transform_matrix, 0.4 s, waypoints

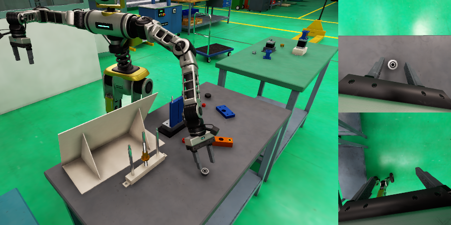R 374 -366 292, 14 0 -99, 0 -100 0, 110. L 415 715 65, 25 43 -87, 87 -49 0, 55. Base. Camera 1023 872 703, -74 -39 -55, -47 88 0
right matrix: 0.990 0.001 0.138 0.374 0.000 -1.000 0.004 -0.366 0.138 -0.004 -0.990 0.292; gripper: 0.110
left matrix: 0.426 0.870 0.250 0.415 0.754 -0.493 0.434 0.715 0.501 0.004 -0.866 0.065; gripper: 0.055
base: 0.000 0.000 0.000

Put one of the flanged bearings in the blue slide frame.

left matrix: 0.427 0.869 0.249 0.415 0.754 -0.494 0.433 0.715 0.500 0.003 -0.866 0.030
